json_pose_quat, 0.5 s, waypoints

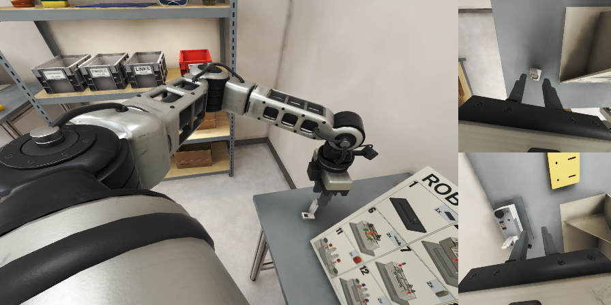R 460 -421 232, 0 0 -100, -88 48 0, 28. L 464 146 93, 7 -7 -99, -67 -74 0, 34. Base. Head 52 41. Camera 92 66 503, 46 59 -66, 79 -61 0
{"right": {"position": [0.460, -0.421, 0.232], "rotation": [0.000, 0.510, -0.860, -0.001], "gripper": 0.028}, "left": {"position": [0.464, 0.146, 0.093], "rotation": [0.019, 0.932, -0.358, 0.047], "gripper": 0.034}, "base": [0.000, 0.000, 0.000], "head": [0.910, 0.722]}

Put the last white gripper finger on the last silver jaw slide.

{"left": {"position": [0.466, 0.147, 0.032]}, "head": [0.908, 0.722]}
